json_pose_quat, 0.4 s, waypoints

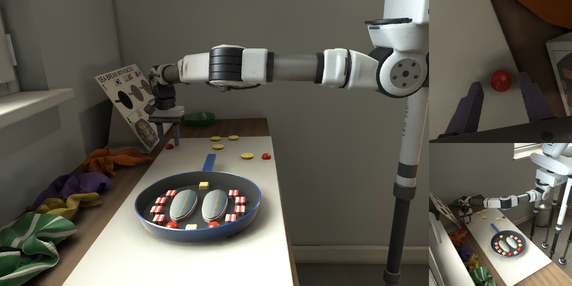R 835 -283 34, 0 0 -100, 99 -16 0, 43. Base. Camera 538 806 391, 12 -94 -31, -99 -11 -6
{"arm": {"position": [0.835, -0.283, 0.034], "rotation": [0.000, 0.762, 0.647, 0.001], "gripper": 0.043}, "base": [0.000, 0.000, 0.000]}

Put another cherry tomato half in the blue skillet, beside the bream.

{"arm": {"position": [0.834, -0.283, 0.028], "rotation": [0.001, 0.762, 0.647, 0.002], "gripper": 0.022}}
